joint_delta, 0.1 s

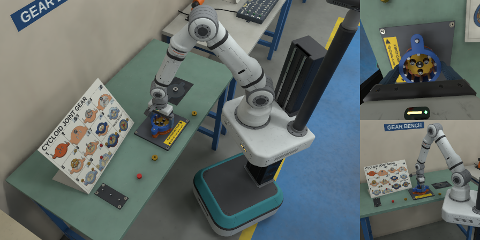R joints 29 34 124 0 22 -64, 432 -208 58, 0 0 -100, 57 -82 0, 104. Torso joints 580. Base. Camera 728 656 1199, -26 -57 -78, -91 42 0

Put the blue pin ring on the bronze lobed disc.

R500504501500493502490 B500500500
